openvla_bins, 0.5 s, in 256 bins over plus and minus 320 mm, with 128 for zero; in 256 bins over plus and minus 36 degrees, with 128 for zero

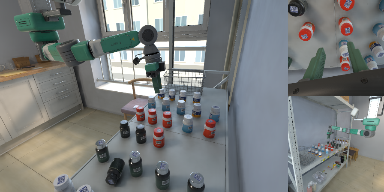R 64 -34 648, 21 91 36, 29 -41 87, 42. Base. Camera 457, -6 -91 -40

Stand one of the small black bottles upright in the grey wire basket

128 128 128 128 128 128 98 128 86 128
